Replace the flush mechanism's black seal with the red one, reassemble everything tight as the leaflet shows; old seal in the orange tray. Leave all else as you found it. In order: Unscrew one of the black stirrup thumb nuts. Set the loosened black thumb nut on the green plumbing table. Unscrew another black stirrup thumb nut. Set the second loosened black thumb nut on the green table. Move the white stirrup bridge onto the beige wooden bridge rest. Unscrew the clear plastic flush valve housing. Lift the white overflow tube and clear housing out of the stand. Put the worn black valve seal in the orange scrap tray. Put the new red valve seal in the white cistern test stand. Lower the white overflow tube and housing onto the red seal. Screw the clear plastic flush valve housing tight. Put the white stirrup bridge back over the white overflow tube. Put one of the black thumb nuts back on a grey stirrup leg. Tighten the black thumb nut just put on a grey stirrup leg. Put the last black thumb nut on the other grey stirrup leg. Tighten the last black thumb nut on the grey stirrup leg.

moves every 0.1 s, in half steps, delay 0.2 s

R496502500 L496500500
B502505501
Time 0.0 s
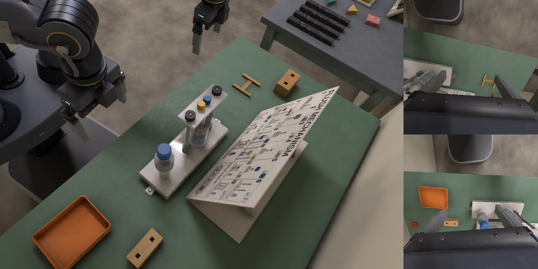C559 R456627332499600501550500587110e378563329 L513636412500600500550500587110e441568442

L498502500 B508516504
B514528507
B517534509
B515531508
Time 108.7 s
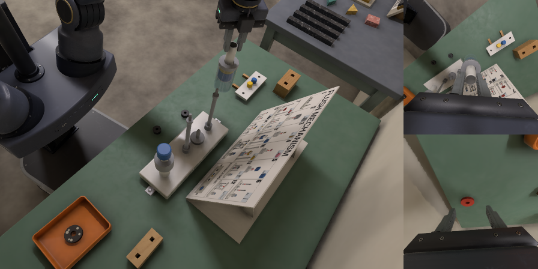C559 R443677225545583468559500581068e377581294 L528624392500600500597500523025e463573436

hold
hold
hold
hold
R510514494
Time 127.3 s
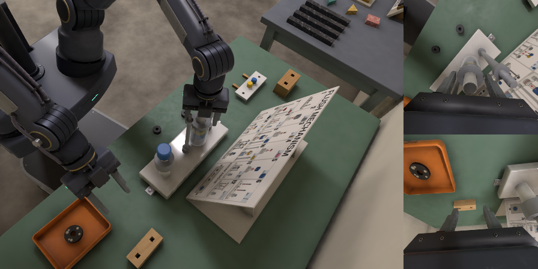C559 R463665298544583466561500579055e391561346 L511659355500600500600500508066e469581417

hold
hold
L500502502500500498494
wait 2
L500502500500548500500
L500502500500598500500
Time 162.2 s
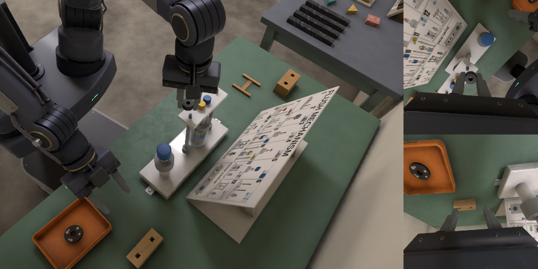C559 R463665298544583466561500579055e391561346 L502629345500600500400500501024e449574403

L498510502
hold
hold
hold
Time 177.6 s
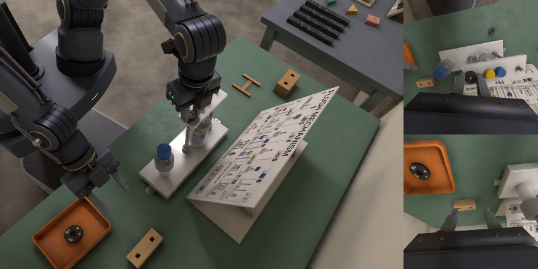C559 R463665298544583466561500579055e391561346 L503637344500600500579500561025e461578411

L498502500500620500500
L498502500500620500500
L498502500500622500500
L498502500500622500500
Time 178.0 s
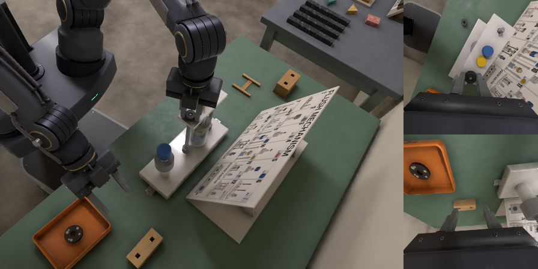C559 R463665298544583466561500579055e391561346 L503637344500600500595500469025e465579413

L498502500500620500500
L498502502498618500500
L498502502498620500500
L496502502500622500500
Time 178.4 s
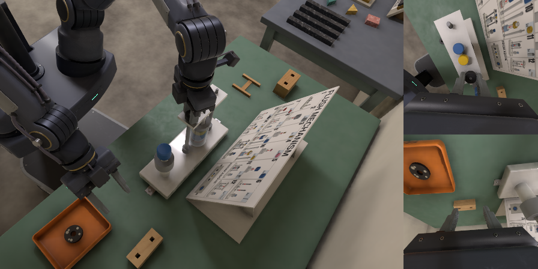C559 R463665298544583466561500579055e391561346 L503637345500600500537500407025e468582415

L496502502500614500514
L496502502500572500509
hold
L498502502500504500500
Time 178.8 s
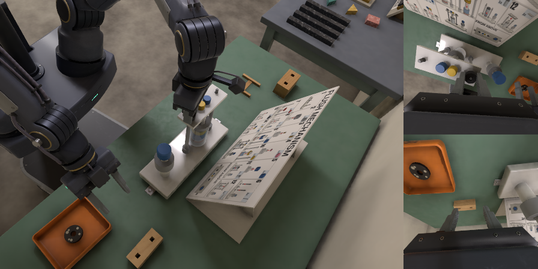C559 R463665298544583466561500579055e391561346 L503637345500600500454500411025e471584416

hold
hold
hold
hold
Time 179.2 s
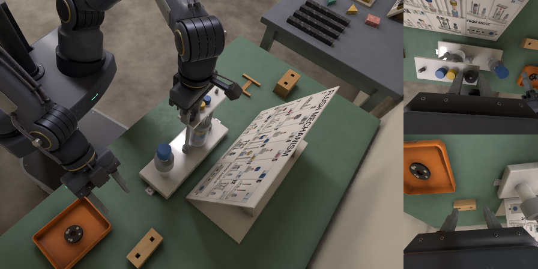C559 R463665298544583466561500579055e391561346 L503637345500600500444500417034e472584417

L498502502500452500500
L498502502500404500500e490494492
L498500500500384500500
L498500500500382500500
L498500502500378500500
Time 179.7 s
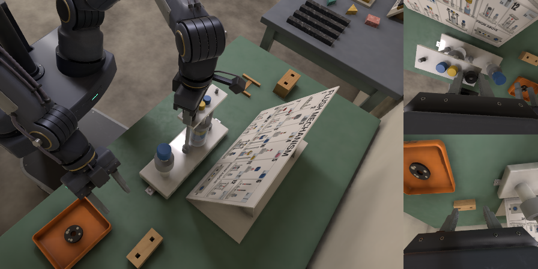C559 R463665298544583466561500579055e391561346 L503637345500600500474500403034e471584416

L498502502500382500500
L498502502500382500500
L498500502500380500500
L496500502500382500500
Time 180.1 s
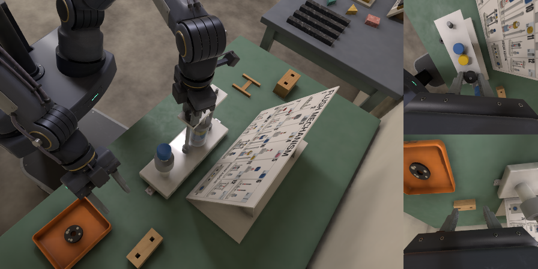C559 R463665298544583466561500579055e391561346 L503637345500600500547500412034e468581414

L496502500500384500500
L498502502500380500500
L498502502500382500500
L498502502500382500500
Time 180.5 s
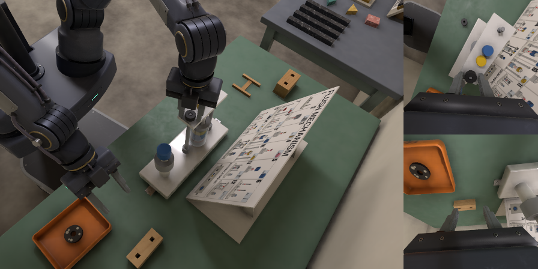C559 R463665298544583466561500579055e391561346 L503637344500600500599500490034e464579413

L498502502500380500500
L498500502500380500500
L498500502500380500500
L498500502500380500500
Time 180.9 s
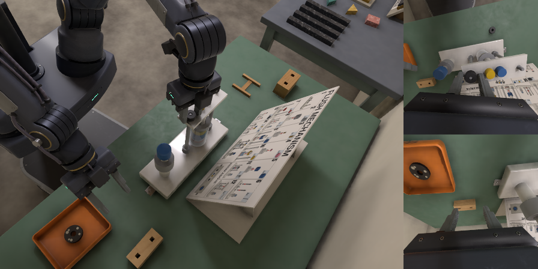C559 R463665298544583466561500579055e391561346 L503637344500600500573500568034e460577410

L498502502500382500500
L498502502500382500500
L498502502500382500500
L498502502500380500500
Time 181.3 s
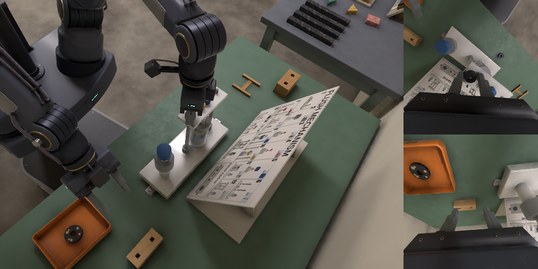C559 R463665298544583466561500579055e391561346 L504637344500600500495500600034e456576408

L498502502500388500483
L498502500500424500500
L498502500500466500500
hold
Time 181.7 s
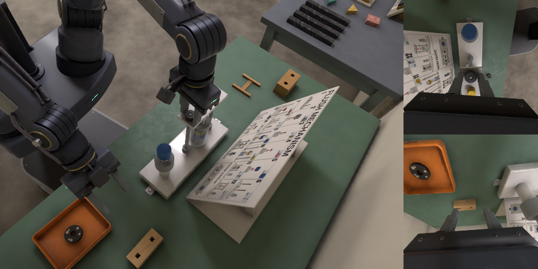C559 R463665298544583466561500579055e391561346 L504637345500600500422500562034e453575405

hold
hold
hold
hold
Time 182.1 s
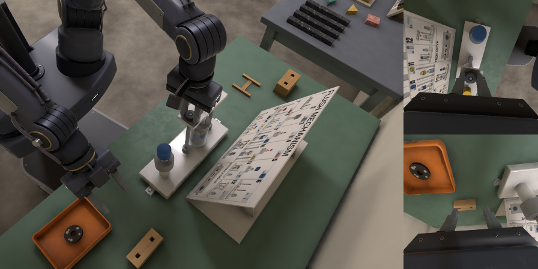C559 R463665298544583466561500579055e391561346 L503637345500600500413500550025e452575404

hold
L498502502500548500500
L498502504500594500500
L498502504500618500500
L500502502500618500500
L500502502500618500500
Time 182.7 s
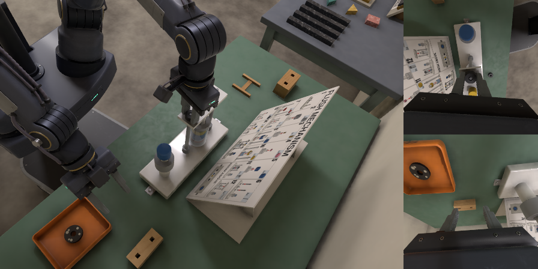C559 R463665298544583466561500579055e391561346 L503637344500600500442500582025e453575405

L500502502500618500500
L500502502500618500500
L500502502500618500500
L500502502498620500500e522508516
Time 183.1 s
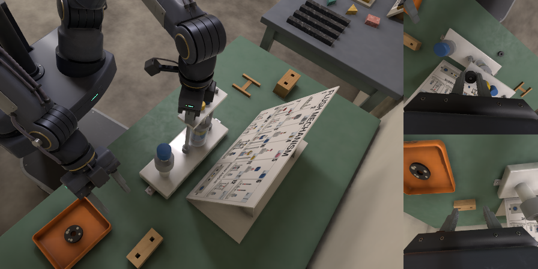C559 R463665298544583466561500579055e391561346 L503637344500600501523500597025e457576408

L498502500498618500500
L498502502500618500500
L498502502500616500500
L498502502498618500490
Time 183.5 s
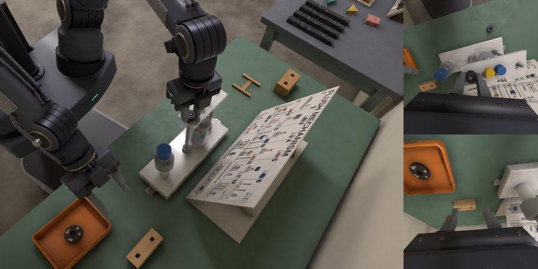C559 R463665298544583466561500579055e391561346 L503637344500600500584500554025e461578411

L498502502500618500500
L498504502500616500500
L498504502500616500500
L498504502500616500500
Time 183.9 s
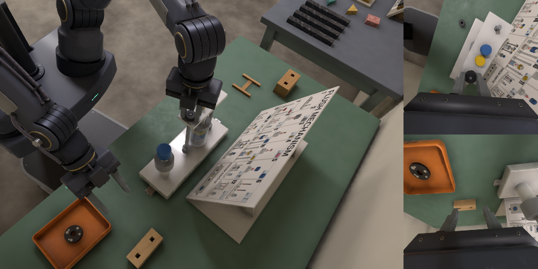C559 R463665298544583466561500579055e391561346 L503637344500600500593500463025e465579413

L498504502500620500500
L498504502500620500500
L498504502500614500500
L498504502500586502500
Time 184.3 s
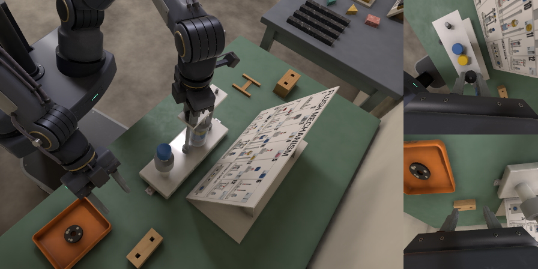C559 R463665298544583466561500579055e391561346 L503637345500600500533500406024e468581415

L498504502500562500500
L498504502500548500500
L500504502500542500500
L498504502500528500500
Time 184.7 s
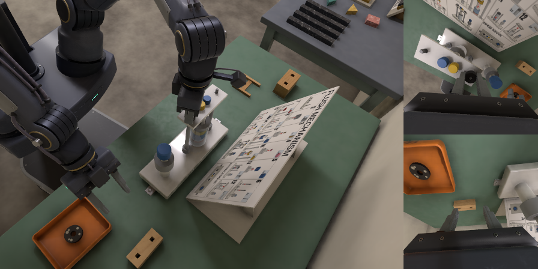C559 R463665298544583466561500579055e391561346 L503637345500600500477500403024e470583416

hold
hold
L498504502500502500514
L498504502500502500511
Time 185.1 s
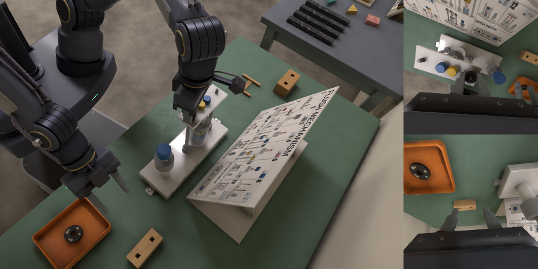C559 R463665298544583466561500579055e391561346 L503637345500600500463500407024e471584416

hold
hold
L498498502
L498476502
L496454502500498500500
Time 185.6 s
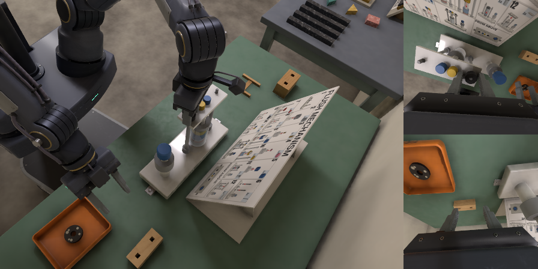C559 R463665298544583466561500579055e391561346 L503638345500600500462500408035e471584416

L490452512500486500500
L482466526500468500511
L468486546500444500500
L456504562500424500500
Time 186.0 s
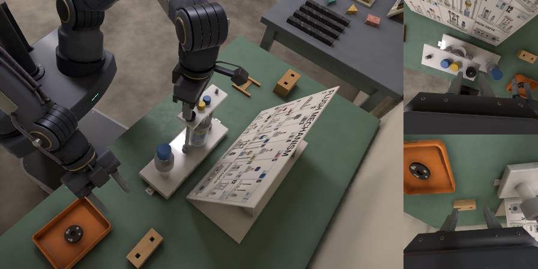C559 R463665298544583466561500579055e391561346 L502630346499600500465500406035e469582416

L450514572500414500500
L452520574500408500500
L462530566500408500500
L476540556502408500500
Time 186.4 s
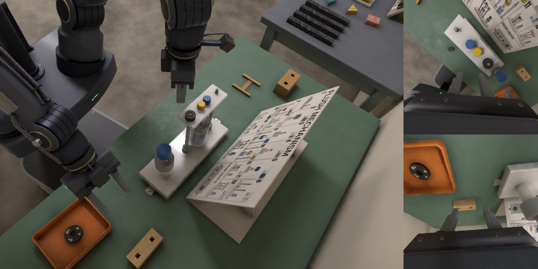C559 R463665298544583466561500579055e391561346 L495630357500600499514499401035e463573429

L490552546502410502500
L502562542500410502500
L514574536500408500500
L520580530500410500500e508504502
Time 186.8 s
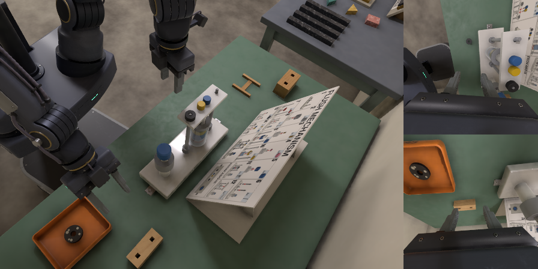C559 R463665298544583466561500579055e391561346 L489637369500600500572500431046e455568438

L524584526500410500500
L528584526500408500500
L528582524500408500500
L526584524500410500500
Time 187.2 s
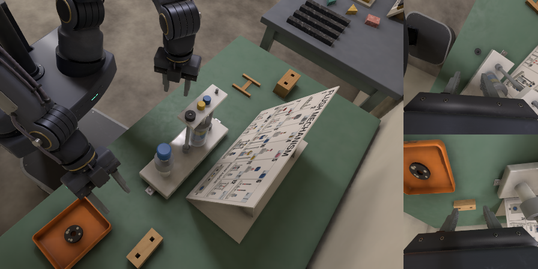C559 R463664298544583466561500579055e391561345 L493654375500600500599500490046e457569439

L522582522500420498500
L518576520500434498500
L510564512500458500500
L504550506500480500500
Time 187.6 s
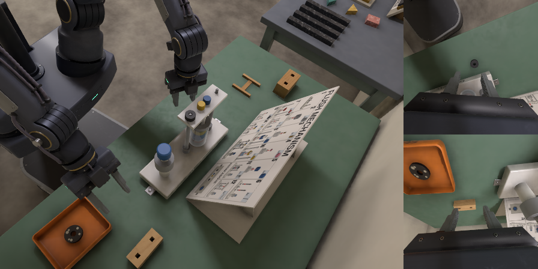C559 R463665298544583466561500579055e391561346 L500671380500600500586500551046e461572434

L500528502
hold
L498502502500500500500
L498500500
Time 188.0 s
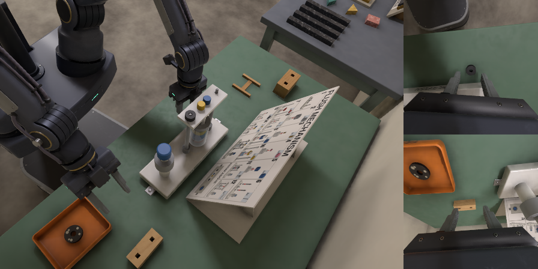C559 R463665298544583466561500579055e391561346 L501681382500600500574500567046e465575430

L498504500
L496520500
L494536504500498498500
L494544504
L494538502
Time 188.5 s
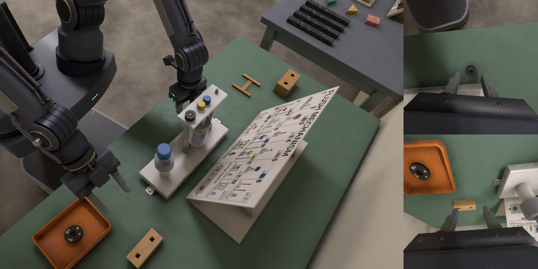C559 R463664298544583466561500579055e391561346 L501683382500600500574500567046e465575429

L496524502
hold
hold
L500500500500500500470
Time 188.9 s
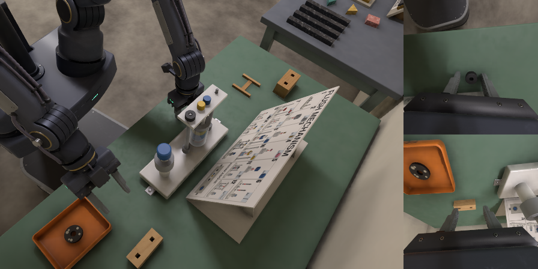C559 R463665298544583466561500579055e391561346 L500690382500600500573500568046e468577427

hold
L498502500
hold
hold
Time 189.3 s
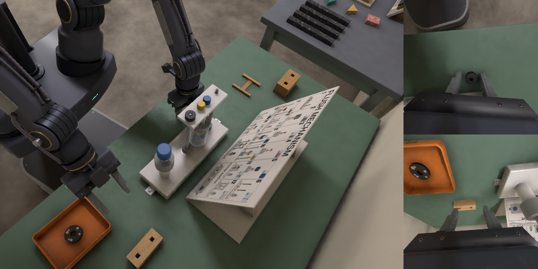C559 R463665298544583466561500579055e391561346 L500690382500600500573500568034e468578427

hold
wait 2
L498474502500498500500
L498444504500490500500
L500418502500468500500
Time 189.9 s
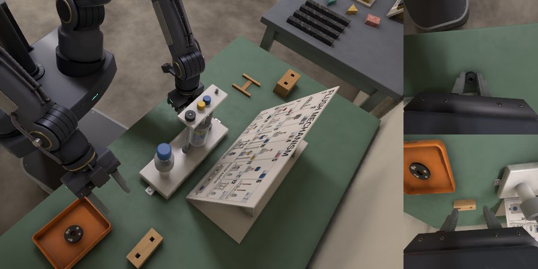C559 R463665298544583466561500579055e391561346 L500690382500600500573500568024e468577427

L502410500500444500500
L502404500500422500500
L498404500500408500500
L496406500500402500500
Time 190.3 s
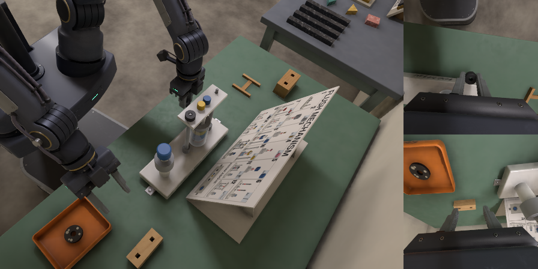C559 R463665298544583466561500579055e391561346 L501675383501600500557500582024e460571431

L496408498500404500500
L496410498500402500500
L496414496500402500500
L502420490500404500500
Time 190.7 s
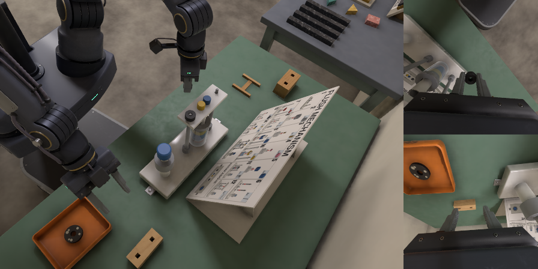C559 R463665298544583466561500579055e391561346 L501652383501600500483500599024e451566434

L512424484500402500500
L528438476500402500500
L540452468500402500500
L554468458500402500500
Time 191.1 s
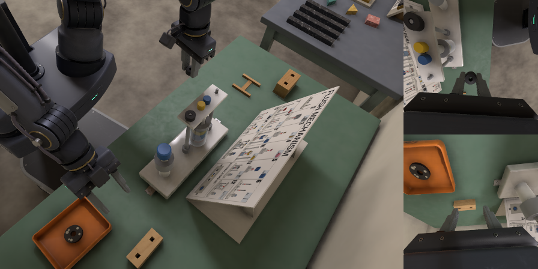C559 R463665298544583466561500579055e391561346 L502635380500600500423500564024e446563434

L562480452500402500500
L562494452500412500500
L552506458500428498500
L534522474500454498500
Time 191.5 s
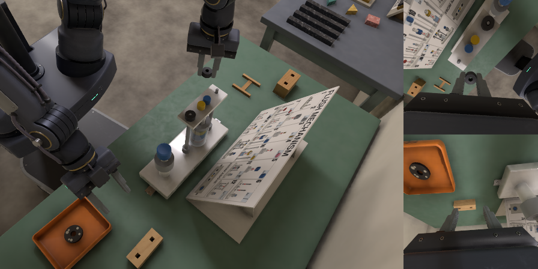C559 R463665298544583466561500579055e391561346 L514628372499600501400499499024e450568420

L514530490500480498500
L504522500
L498510500
hold
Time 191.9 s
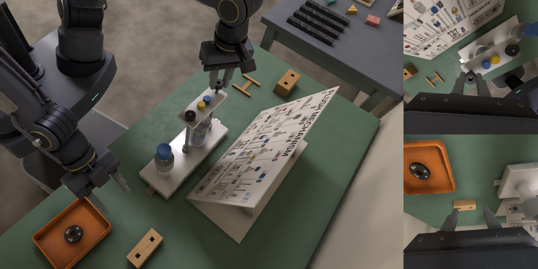C559 R463665298544583466561500579055e391561346 L520632367500600501404500471024e456574411

hold
hold
L498504502
L498506502498500500500
L498510500
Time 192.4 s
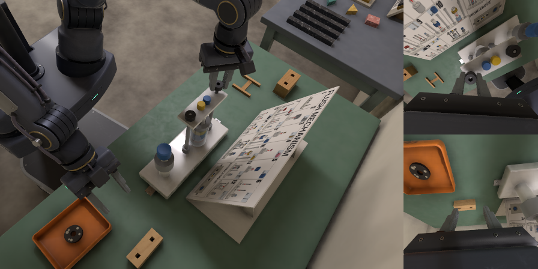C559 R463665298544583466561500579055e391561346 L520633366500600501404500471024e456574411

L498510500
L498512500
L498510502
L498510502
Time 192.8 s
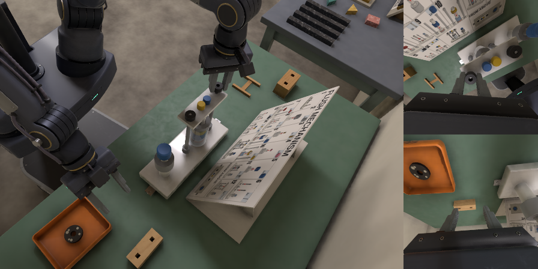C559 R463665298544583466561500579055e391561346 L520634366500600500404500471024e456574411

L498510502
L498510502
L498510500
hold
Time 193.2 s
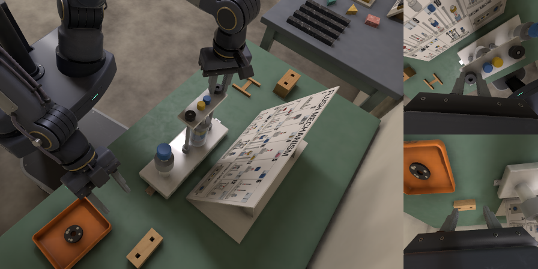C559 R463665298544583466561500579055e391561346 L520636366500600500404500471024e456574411

hold
L498504502
hold
L498504502500508500500
L496504502500548500500
L496504502500594500500
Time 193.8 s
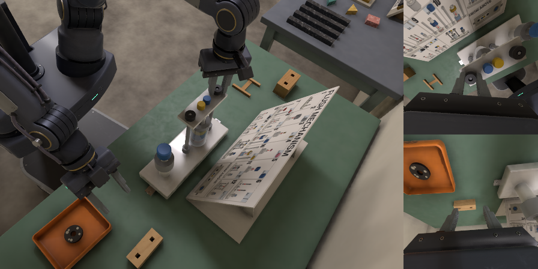C559 R463665298544583466561500579055e391561346 L520637366500600500404500471024e456574411

L496504502500620500500
L496504504500626500500
L496504504500626500500
L496504504500626500500
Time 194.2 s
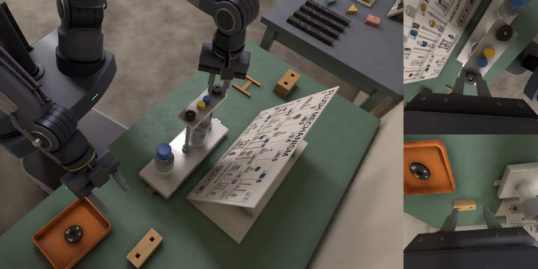C559 R463665298544583466561500579055e391561346 L520637366500600500403500526024e458574414

L498504504500626500500
L498504504500628500500
L498504504500622500500
L498504504500624500500
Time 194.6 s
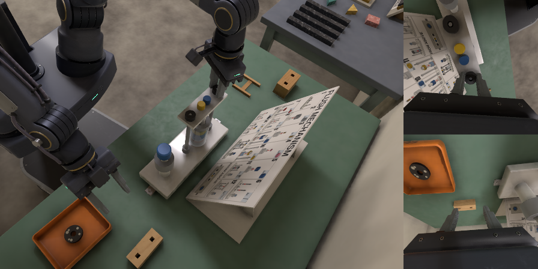C559 R463665298544583466561500579055e391561346 L520637366500600500461500592024e460574418

L498504504500624500500
L498504504500626500500
L500504504500624500500
L500504504500624500500
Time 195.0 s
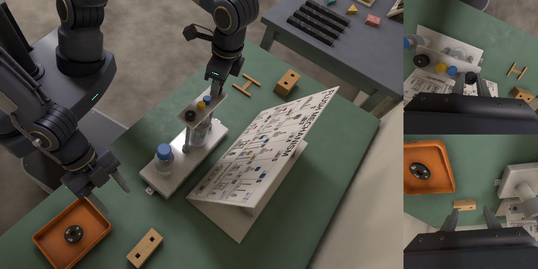C559 R463665298544583466561500579055e391561346 L520637366500600500547500588024e463575421

L500504502500624500500
L500504502500624500500
L500504502500624500500
L500506502500624500500
